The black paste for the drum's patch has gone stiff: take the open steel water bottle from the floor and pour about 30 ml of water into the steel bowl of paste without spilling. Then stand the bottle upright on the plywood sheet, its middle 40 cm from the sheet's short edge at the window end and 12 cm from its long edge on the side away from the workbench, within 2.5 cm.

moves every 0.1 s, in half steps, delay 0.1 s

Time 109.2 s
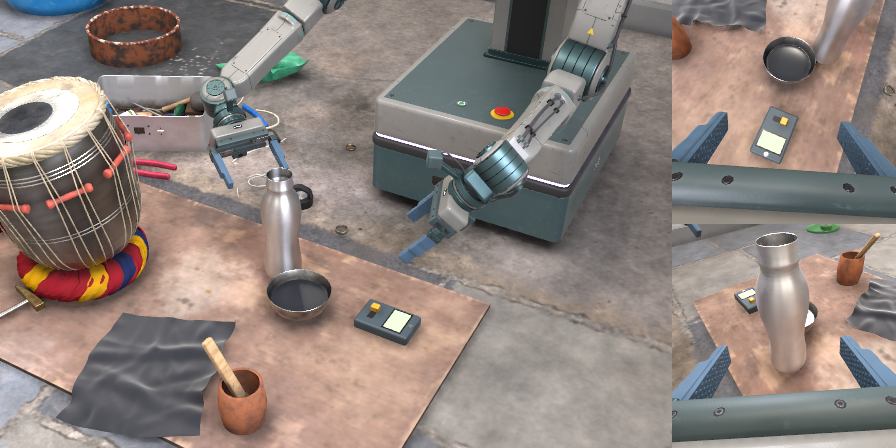C536 R463733611544540419412500452110e495673715 L534723549436576512518499598110e615677620

R490458520505500503500 L528478495498496499500
R494466515 L521482498
R497476510502500501500 L514486498498498499500
R498484506502500501500 L510490497
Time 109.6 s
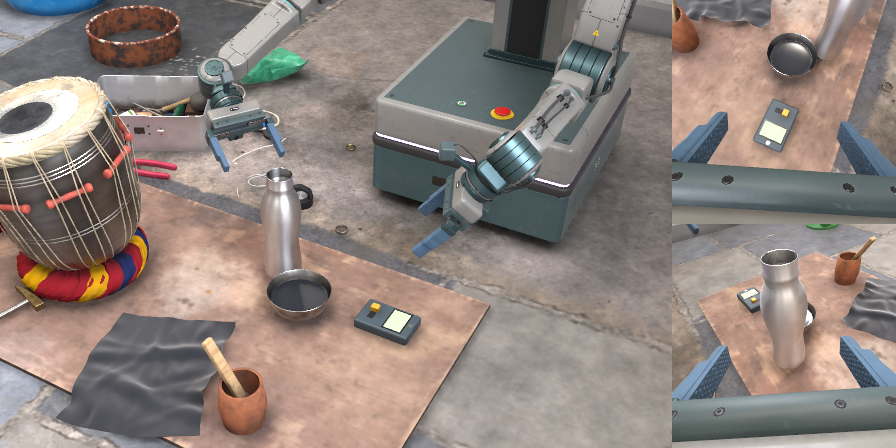C536 R461726614543543420412500452110e492671722 L539720548436576510515500599110e619679621

hold
hold
R500496500
hold
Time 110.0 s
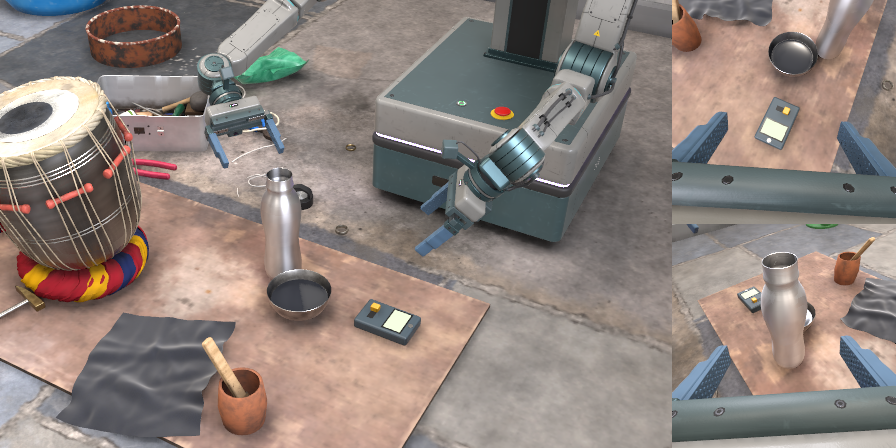C536 R461725615543544421412500452110e492670724 L540719548437577510515500599110e620679621

hold
hold
hold
hold
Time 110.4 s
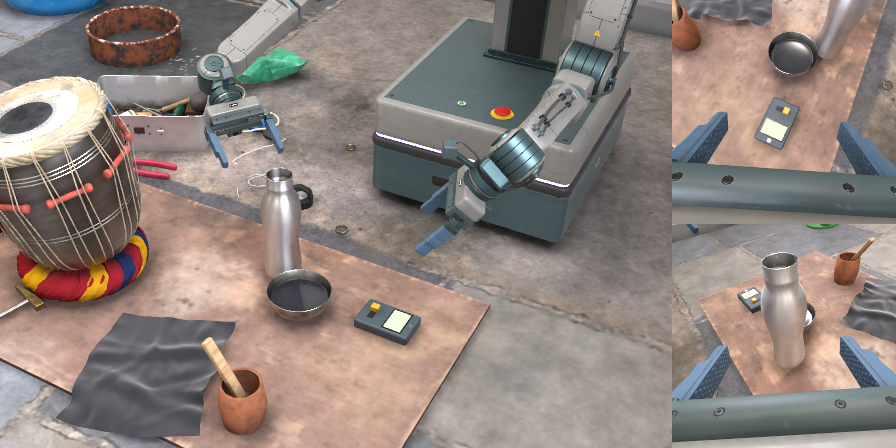C536 R461725615543544421412500452110e492670724 L540719548437577510515500599110e620679621

hold
hold
hold
hold
